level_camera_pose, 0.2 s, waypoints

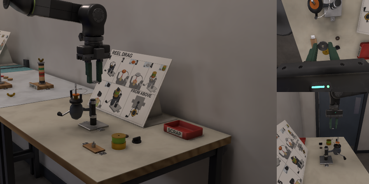R -154 251 1246, 0 100 0, 77 0 63, 28. Camera 469, 0 23 97, 100 -1 0
R462563561500600500577500563028

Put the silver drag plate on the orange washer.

R454556569500600500577500563025
